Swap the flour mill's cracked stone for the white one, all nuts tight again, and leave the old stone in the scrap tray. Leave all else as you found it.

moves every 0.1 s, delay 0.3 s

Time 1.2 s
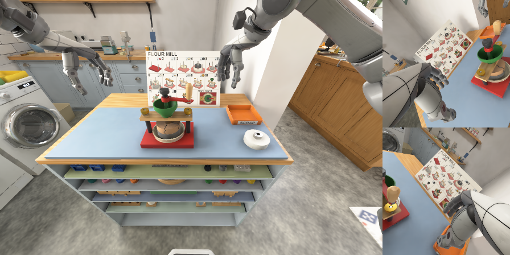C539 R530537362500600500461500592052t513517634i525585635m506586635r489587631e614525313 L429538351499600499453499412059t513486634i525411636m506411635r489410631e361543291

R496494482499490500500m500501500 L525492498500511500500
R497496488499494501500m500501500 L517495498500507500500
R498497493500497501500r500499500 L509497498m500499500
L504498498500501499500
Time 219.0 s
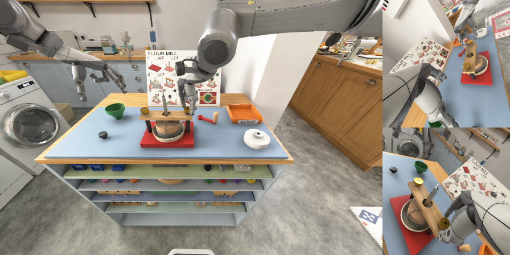C539 R497557351498600498466501594023t514523634i517578636m507547580r489543571e588490308 L425547355500600500422500437104t509510633i525388635m507387635r489457571e359510267

R502500499500545499500
R501499499500545499500
R501499499500544499500
R501500499500544498500
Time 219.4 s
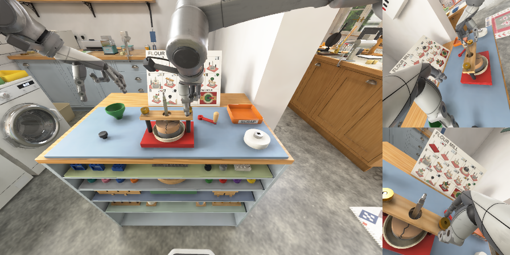C539 R497558351498600499528501596023t514523634i517578636m507547580r489543571e570482307 L426547355500600500422500437104t509510633i525388635m507387635r489457571e359510267

R501501499500544499500e459506505
R501500499500539499500
R501499498500528499500
R501500498500516499500
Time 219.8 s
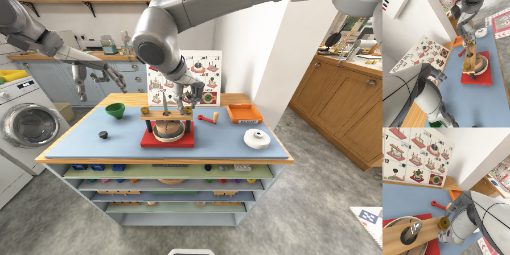C539 R498558350499600501579501561023t514523634i517578636m507547580r489543571e554482308 L426547355500600500422500437104t509510633i525388635m507387635r489457571e359510267

R501500499500507500500
hold
R501499499
hold
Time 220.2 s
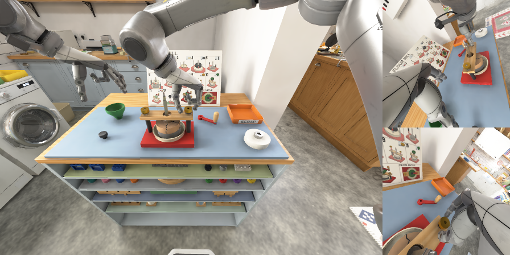C539 R498558350500600501596500530023t514523634i517578636m507547580r489543571e548484309 L426547355500600500422500437104t509510633i525388635m507387635r489457571e359510267

Rt501503500i500497500
Rt501505500i500495500
Rt501505500i500495500
Rt501504500i500495500
Rt501504500i500494500
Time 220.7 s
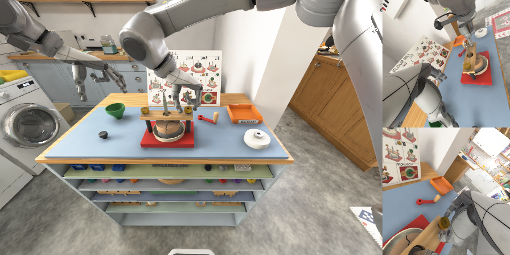C539 R498558350499600501596500529019t514526634i517576636m507547580r489543571e548484310 L426547355500600500422500437104t509510633i525388635m507387635r489457571e359510267

Rt501504500i500499500
Rt501504500
Rt500503499i500494498
Rt500506498i501488497m500500497r500500497
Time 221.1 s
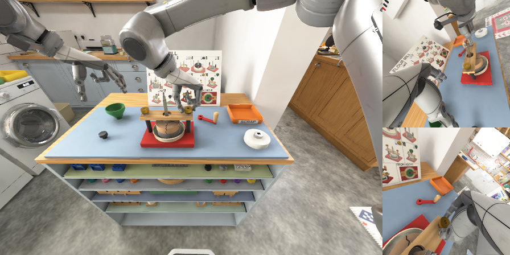C539 R498558350499600501596500529013t515531635i517573636m507547580r489543571e548484310 L426547355500600500422500437104t509510633i525388635m507387635r489457571e359510267

Rt501510497i502485496
Rt501510497m500500496r500500497
Rt500510497m500500497r500500497
Rt500510498i501488497m500500497r500500497
Rt500510498m500500497r500500497
Rt500510498m500500497r500501497
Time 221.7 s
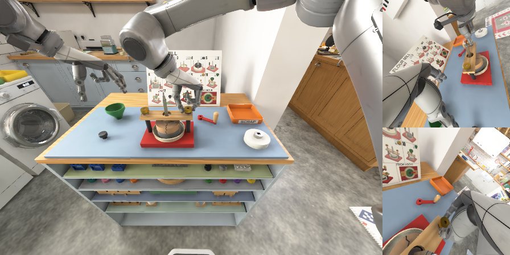C539 R498558350499600501596500529011t515531634i517571635m507547576r489543568e548484310 L426547355500600500422500437104t509510633i525388635m507387635r489457571e359510267

R501499498500497500500t501510498m500500497r500501497
R501499498500492500500t500510497m500500497r500501497
R501499498500482500500t500510497i502487497m500500497
R501498498500469500500t500510497m500501497r500501498
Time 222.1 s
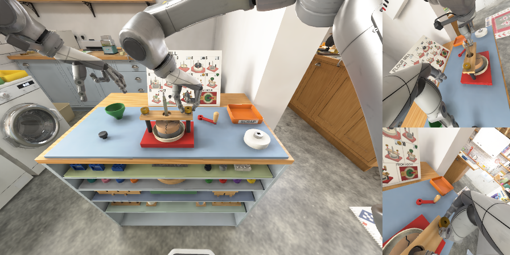C539 R498558350500600501596500529011t515531634i516571636m507547572r489544564e548484309 L426547355500600500422500437104t509510633i525388635m507387635r489457571e359510267

R501498499500460501500t500510498
R501498498500456501500t500510497m500501499r500501499e535495496
R501498498500456500500t500510497r499501499
R500498498500456500500t500510497
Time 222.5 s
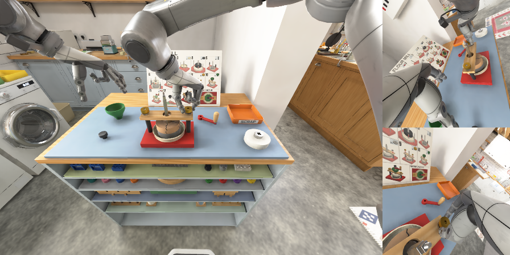C539 R498558350500600501581500558012t515531634i516571636m507548569r489545561e556482308 L426547355500600500422500437104t509510633i525388635m507387635r489457571e359510267

R500498498500456501500t500510497
R501497498500456501500t500509498e547513501
R501498498500456501500t499509498
R500498498500456501500t499509498
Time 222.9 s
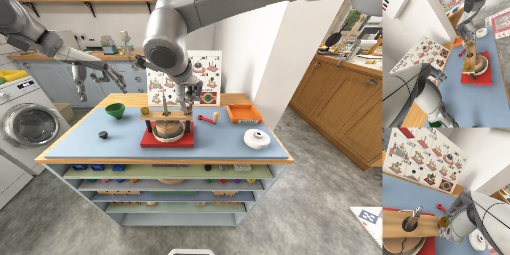C539 R497558350500600500532500595012t515532634i516571636m507548568r489546560e573483307 L426547355500600500422500437104t509510633i525388635m507387635r489457571e359510267

R501497499499456501500t499509497
R501497499499456501500t499509497e538535509
R501498499500461502500t499510497
R501498498500473502500t499510497
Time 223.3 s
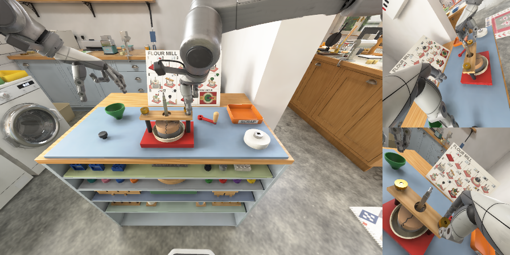C539 R497558350500600500470500595012t515531634i516571636m507548568r488546560e590492309 L425547355500600500422500437104t509510633i525388635m507387635r489457571e359510266

R501497498499484501500t499511497
Rt499510497
R500498498500498501500t499510497
Rt499511497
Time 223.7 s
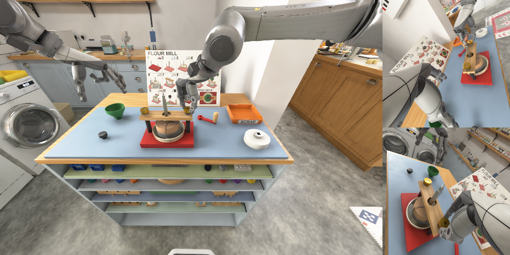C539 R497557350500600499429500571012t515531634i516570636m507548568r488546560e599502312 L425547355500600500422500437104t509510633i525388635m507387635r489457571e358510266

Rt499511497
Rt499511497
Rt499511497
Rt499511497
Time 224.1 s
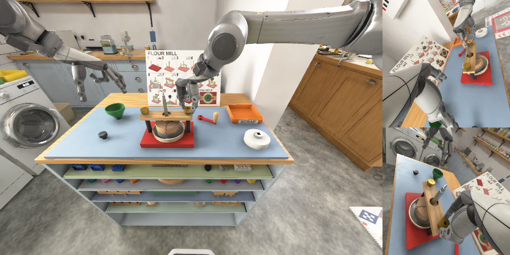C539 R497557351499600499427500568012t515530634i516570636m507548568r488546560e600503312 L425547355500600500422500437104t509510633i525388635m507387635r489457571e359510266

Rt499511497
R501499498t499511497
Rt499511497
Rt499511497
Rt499511497
Rt499507499i501492498
Rt500502500i500498500
Rt500499500i500501500
hold
Rt500499500i500501500
Rt500499500
Rt499497500i500503500
Rt499495500i500506499m500500502r500498504
Ri500505499m500498507r500499506
Rm500499509r500500507
Rm500499508r501499506
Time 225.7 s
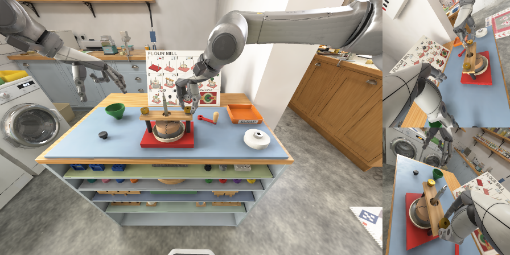C539 R497557351499600499427500568018t515527634i516574636m507548568r488546560e600503312 L425547355500600500422500437104t509510633i525388635m507387635r489457571e359510267

Rm500500505r501499505
R501499499500502500500i500499500r501499503
R501498499500507500500r500499502
R500498499500515500500m500501501
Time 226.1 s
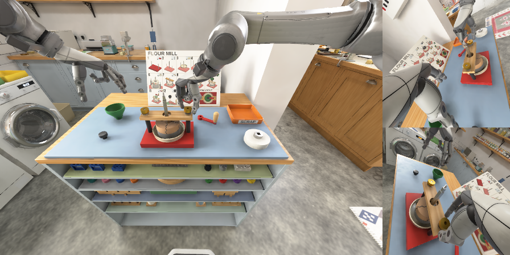C539 R497557351499600499427500568022t514524634i516578635m507547578r489544569e600503312 L425547355500600500422500437104t509510633i525388635m507387635r489457571e359510267

R500498498500528500500
R500499498500539500500
R500499498501543499500e461465492
R501499499501544499500
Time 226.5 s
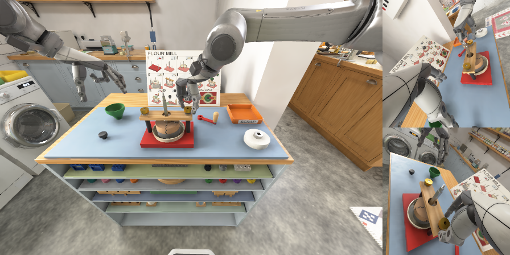C539 R497557351499600499438500578022t514524634i516578635m507547580r489543571e596497310 L425547355500600500422500437104t509510633i525388635m507387635r489457571e359510266

R501499500500545499500
R501500500500544499500
R501500499501544499500e450485499
R501500498501544499500
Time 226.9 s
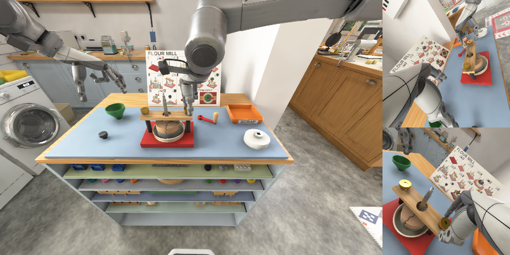C539 R497557351498600499494501600022t514524634i516578635m507547580r489543571e581485308 L425547355500600500422500437104t509510633i525388635m507387635r489457571e359510267

R501499498500544499500
R501500499500544499500
R501500499500544499500e459506505
R501500498499541499500
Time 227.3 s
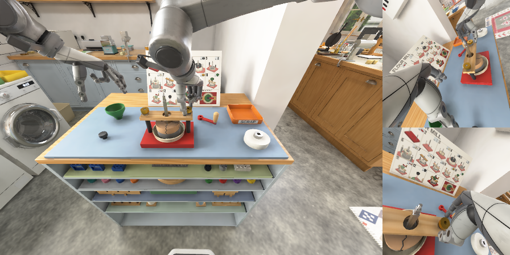C539 R497558350498600501554501584022t514524634i516578635m507547580r489543571e563481308 L426547355500600500422500437104t509510633i525388635m507387635r489457571e359510267

R501500498499530499500
R501500498500518499500
R501500499500508500500
hold
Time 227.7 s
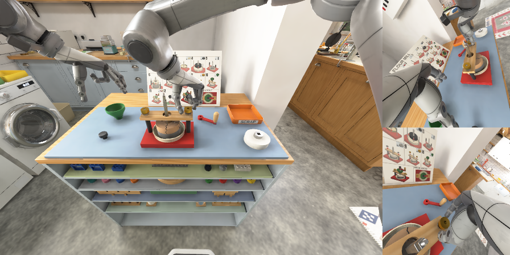C539 R498558350499600501592501540022t514524634i516578635m507547580r489543571e550484310 L426547355500600500422500437104t509510633i525388635m507387635r489457571e359510267

hold
R501499498500500500500
Rt500504500i500496500
hold
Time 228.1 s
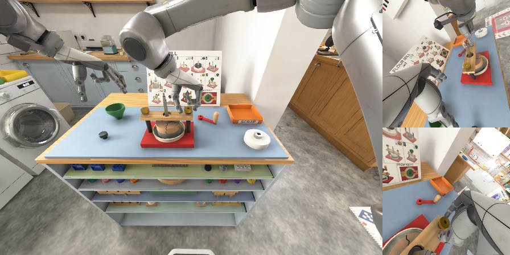C539 R498558350499600501596500530022t514524634i516578635m507547580r489543571e549484310 L426547355500600500422500437104t509510633i525388635m507387635r489457571e359510267

Rt501504500i500495500
Rt501504500i500495500
Ri500499500
Rt500503500i500501500
Rt500504500
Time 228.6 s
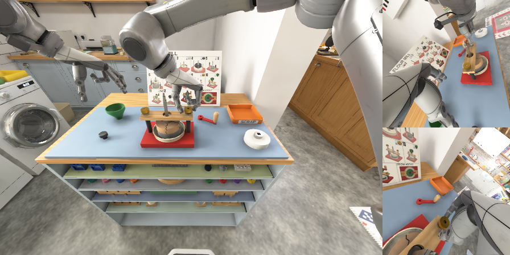C539 R498558350499600501596500529017t515528634i516574635m507547580r489543571e549484310 L426547355500600500422500437104t509510633i525388635m507387635r489457571e359510267

Rt500501500i500496500
Rt500505499i501492499m500500498r500501498
Rt500503499m500500496r500500497
Rt500505499r500500497
Rt501506499i501493499m500500497r500500497
Rm500500497r500500497
